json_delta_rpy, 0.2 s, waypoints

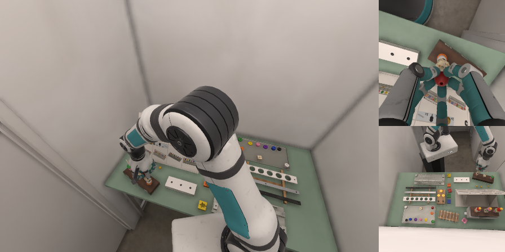R 415 341 169, 0 0 -100, 88 47 0, 22, tips 0 -19 147, 18 -6 146, 11 15 146, -11 16 147, -19 -6 146. Base. Camera 22 178 877, 69 -10 -72, -14 -99 0

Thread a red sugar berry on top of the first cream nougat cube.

{"arm": {"position": {"x": -0.2, "y": 0.4, "z": -9.9}, "rotation": {"roll": -0.2, "pitch": 0.0, "yaw": 0.0}, "grip": 0.05, "thumb": {"thumb_x": 0.0, "thumb_y": 10.3, "thumb_z": -4.4}, "index": {"index_x": -14.2, "index_y": 4.7, "index_z": -7.7}, "middle": {"middle_x": -7.9, "middle_y": -10.5, "middle_z": -6.5}, "ring": {"ring_x": 8.7, "ring_y": -12.5, "ring_z": -7.9}, "little": {"little_x": 15.2, "little_y": 4.9, "little_z": -8.5}}, "base": {"forward": 0.2, "left": -0.1, "turn_left": 0.0}}
